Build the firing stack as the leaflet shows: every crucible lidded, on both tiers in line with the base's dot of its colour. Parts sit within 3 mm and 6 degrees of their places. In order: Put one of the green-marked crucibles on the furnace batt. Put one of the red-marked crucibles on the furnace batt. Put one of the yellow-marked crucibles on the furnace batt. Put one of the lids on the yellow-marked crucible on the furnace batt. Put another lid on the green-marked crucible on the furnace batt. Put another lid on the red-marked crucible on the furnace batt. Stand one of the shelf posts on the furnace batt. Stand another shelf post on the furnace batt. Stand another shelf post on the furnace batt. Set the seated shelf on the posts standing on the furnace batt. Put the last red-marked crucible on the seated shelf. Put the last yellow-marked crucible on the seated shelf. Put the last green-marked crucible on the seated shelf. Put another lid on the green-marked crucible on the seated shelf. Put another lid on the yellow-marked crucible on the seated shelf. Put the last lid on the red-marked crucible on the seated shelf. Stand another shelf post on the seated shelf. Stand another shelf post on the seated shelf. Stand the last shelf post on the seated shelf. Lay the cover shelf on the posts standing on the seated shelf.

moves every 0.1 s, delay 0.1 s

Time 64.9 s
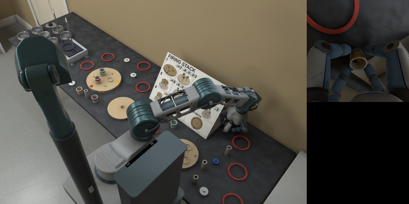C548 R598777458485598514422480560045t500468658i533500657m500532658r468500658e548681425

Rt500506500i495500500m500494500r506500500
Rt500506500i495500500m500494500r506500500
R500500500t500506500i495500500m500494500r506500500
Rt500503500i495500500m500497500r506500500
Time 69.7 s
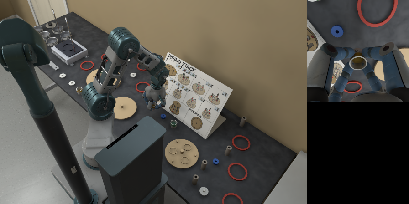C548 R497765484488599508410486541028t500477658i524500657m500524658r476500658e469643453

B563500499
B566500499
B568500499
B569500499
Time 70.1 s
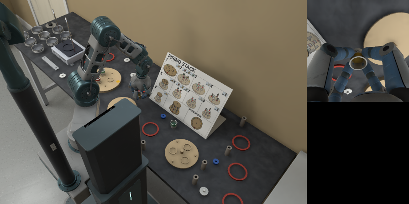C548 R475765505488599508410486541028t500477658i524500657m500524658r476500658e450643472

B569500499
B567500499
B564500499
B560500499
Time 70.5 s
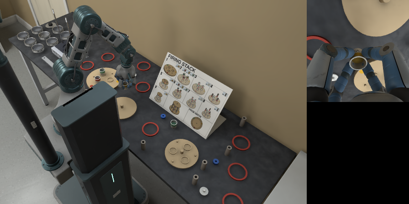C548 R454765527488599507410486541028t500477658i524500657m500524658r476500658e429643494

B556500499
B550500499
B543500500
B536500500
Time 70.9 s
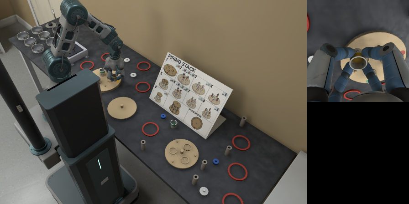C548 R439765542489599507410486541028t500477658i524500657m500524658r476500658e411643511

B528500500
B519500500
B511500500
hold
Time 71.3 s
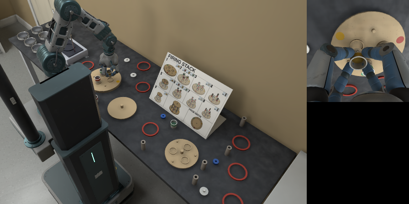C548 R430765551489599507410486541028t500477658i524500657m500524658r476500658e402643520

hold
hold
hold
hold
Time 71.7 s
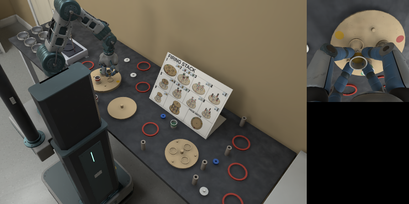C548 R430765551488599508410486542028t500477658i524500657m500524658r476500658e402643521

R500505498499500499500
R500511496499500498500
R500515497m499487495r515499493
R501515498m499487495
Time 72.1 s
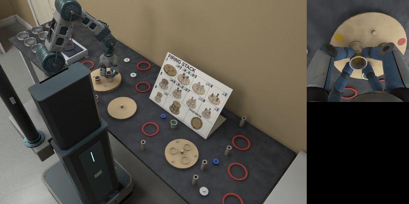C548 R430767550490599507410488542028t500477658i524500657m500524658r476500658e402644522

R501513500m499487495
R500509500m499487495
R500504500m499487495
R500501500m499487495
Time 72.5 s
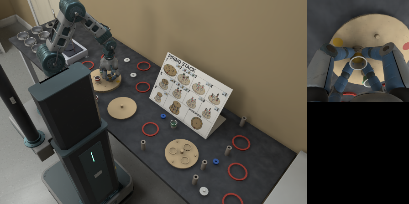C548 R430773550490599507410488542028t500477658i524500657m500524658r476500658e406646524

R500501500m499487494
Rm499487494
Rt500507497i491500496m499490496r511500495
Rt500502499i497500499m500497499r504500499
Rt500499500i501500500m500501500r499500500
Rt500497500i503500500m500503500r497500500
Rt500495500i505500500m500505500r495500500
Rt500491500i509500500m500508499r492500499
Rt500493500i506500501m500506500
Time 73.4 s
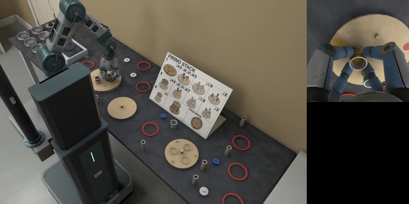C548 R430773550490599507410488542034t500474658i527500657m500527658r473500658e406647524

Rt500496500i503500501r496500500
R500498500m500501500r499500500
R500491500t500501500i499500500
R500482500
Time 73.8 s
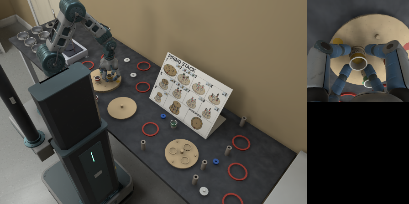C548 R430773550490599507410488542046t500467658i532500658m500532658r467500658e406646524

R503474501
R509472502500501500500
R524478503499504500500
R537487502499508500500
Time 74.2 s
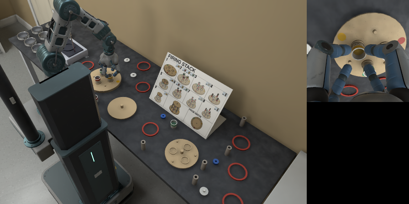C548 R432763551491599507410489542045t500468658i532500658m500532658r467500658e401642520

R542495502498513500500
R542499504498517499500
R540501504498518499500
R539501504499518499500
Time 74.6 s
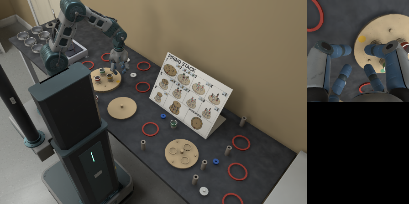C548 R448760552492600506419490558045t500468658i532500658m500532658r467500658e409645521

R538500504499519499500
R537500504498519499500
R538501503498519498500
R539502503499519498500
